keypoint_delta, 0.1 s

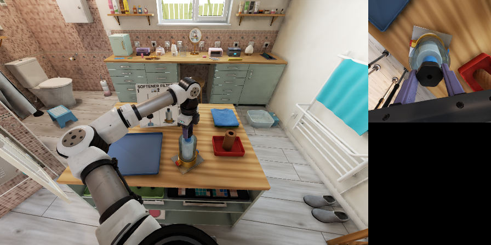R 19 444 455, 0 100 0, 47 0 88, 43. Base. Head -6 40. Camera 660, 0 64 77, 100 0 0

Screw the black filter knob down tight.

R499501500485500527515500474 B500500500 E499500
